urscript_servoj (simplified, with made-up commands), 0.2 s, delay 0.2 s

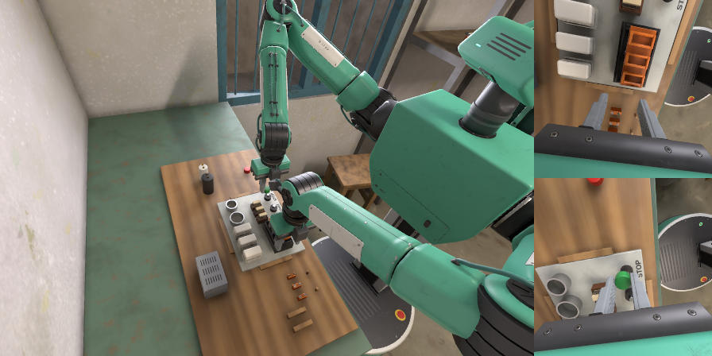R joints -40 126 24 136 94 -56 -18, 396 -303 72, 0 1 -100, -99 15 0, 23. L joints 107 4 -109 102 -76 70 -6, 462 -93 96, 0 0 -100, -99 14 0, 46. Torso joints 554. Base. Camera 764 166 725, -43 -55 -71, -85 52 11
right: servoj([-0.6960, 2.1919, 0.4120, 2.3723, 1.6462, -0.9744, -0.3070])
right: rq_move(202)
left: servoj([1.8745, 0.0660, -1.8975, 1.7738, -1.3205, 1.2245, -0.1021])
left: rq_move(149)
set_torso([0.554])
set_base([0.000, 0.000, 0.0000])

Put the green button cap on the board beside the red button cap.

right: servoj([-0.5703, 1.9785, 0.1939, 2.3024, 1.5537, -1.0372, -0.5297])
right: rq_move(220)
left: servoj([1.8720, -0.0529, -1.8552, 1.6798, -1.2913, 1.2526, -0.0707])
set_base([0.000, 0.000, 0.0002])
